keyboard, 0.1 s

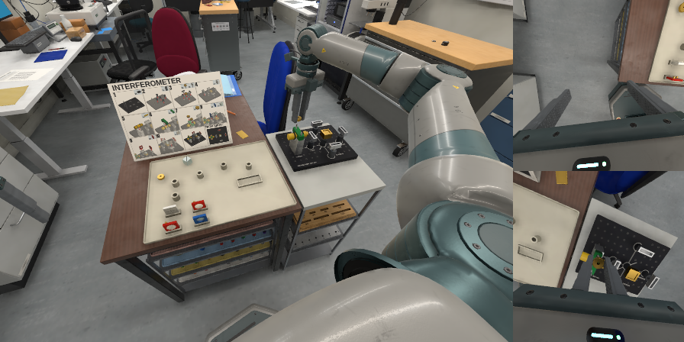R 162 434 671, 0 100 -1, 86 1 50, 25. L -541 401 191, 0 100 0, 87 0 50, 128. Camera 1338, 0 74 67, 100 0 0

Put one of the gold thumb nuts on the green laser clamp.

R> f1 x25
